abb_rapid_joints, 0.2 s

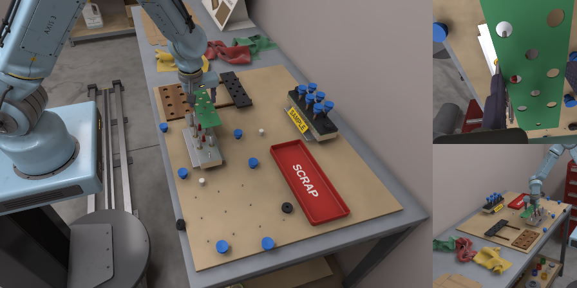R joints 14 36 30 122 -44 36 -59, 480 65 138, 0 0 -100, 100 1 0, 57. Torso joints 530. Base. Camera 368 -617 683, 18 66 -73, 96 -27 -2
MoveAbsJ [14.2,35.7,29.9,121.8,-43.5,35.9,-58.7], vmax, fine, tool0;
g_MoveTo 57.2;
Set_torso [530.0];
Set_base [0.0,0.0,0.0];

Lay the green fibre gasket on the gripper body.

MoveAbsJ [20.2,34.0,29.6,125.5,-43.5,33.3,-62.1], vmax, fine, tool0;
g_MoveTo 47.5;
Set_base [0.0,-0.2,0.0];
